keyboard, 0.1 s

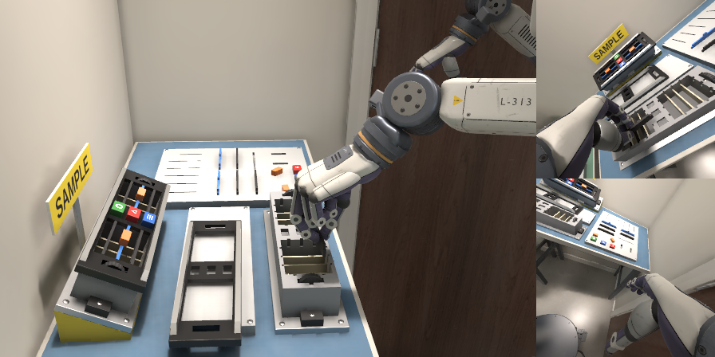R 360 332 1071, 9 98 -18, -97 13 20, 96, tips 15 -12 123, 21 106 124, 4 106 125, -13 107 122, -28 104 102. L 76 388 631, -3 100 -1, 100 4 5, 0, tips 15 -39 124, 24 -55 125, 6 -53 124, -10 -43 56, -22 -41 51. Base. Camera 470, 0 44 90, 100 -1 0

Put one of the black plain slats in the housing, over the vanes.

L> f4 s3
